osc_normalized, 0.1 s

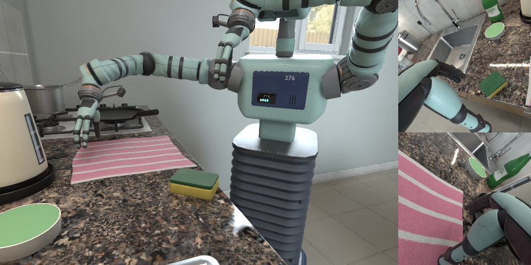R 559 -438 58, 3 2 -100, 91 42 3, 81, tips 13 -8 104, 18 88 105, 3 89 105. L 463 -87 242, -2 -10 -100, -99 -10 3, 81, tips 13 7 104, 18 -87 105, 3 -89 105. Camera 1004 99 266, -87 -40 -28, -42 91 2

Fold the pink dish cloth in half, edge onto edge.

[-0.001, 0.000, -0.004, 0.000, 0.000, 0.000, -0.95, 0.001, 0.011, 0.000, 0.000, 0.000, 0.000, 0.000, 0.000, 0.000, 0.007, -0.086, -0.044, -0.156, 0.065, 0.191, -0.97, 0.000, -0.008, -0.001, 0.000, 0.014, 0.004, 0.000, 0.000, 0.000]
